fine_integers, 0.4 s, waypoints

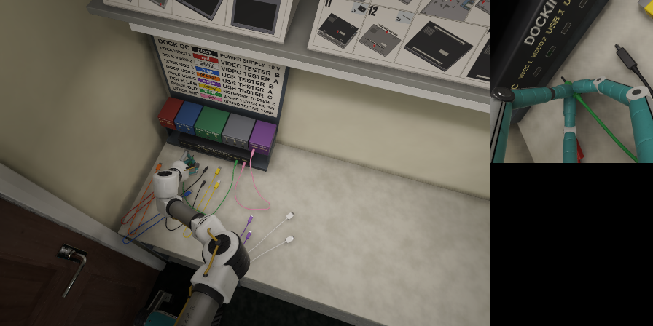R 762 92 34, 69 12 -72, -71 -13 -70, 1, tips 0 -3 198, 8 2 199, -9 3 199. Base. Camera 300 -313 1097, 44 15 -88, 34 -94 1
76162,9155,3387,-18962,15867,-6426,114,0,-319,19765,831,239,19890,-865,270,19877,0,0,0

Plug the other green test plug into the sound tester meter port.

71418,5674,9836,-18729,15823,-6620,0,0,184,19564,-850,-263,19299,739,-234,19275,0,-10,0
